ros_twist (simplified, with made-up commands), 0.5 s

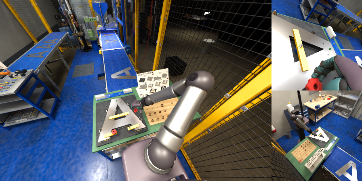R 457 -4 146, 0 0 -100, 68 73 0, 33, tips 15 22 124, 24 69 125, 6 71 125, -10 43 56, -22 42 51. Base. Camera 19 129 896, 66 -20 -72, -29 -96 0

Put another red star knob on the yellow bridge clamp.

twist: {linear: {x: 0.053, y: 0.227, z: -0.010}, angular: {x: -0.01, y: 0.00, z: 0.39}}
gripper: {position: 0.018}
thumb: {thumb_x: 0.000, thumb_y: 0.000, thumb_z: 0.000}
index: {index_x: 0.000, index_y: 0.000, index_z: 0.000}
middle: {middle_x: 0.000, middle_y: 0.000, middle_z: 0.000}
ring: {ring_x: 0.000, ring_y: 0.000, ring_z: 0.000}
little: {little_x: 0.000, little_y: 0.000, little_z: 0.000}
cmd_vel: {linear: {x: 0.000, y: 0.000}, angular: {z: 0.000}}
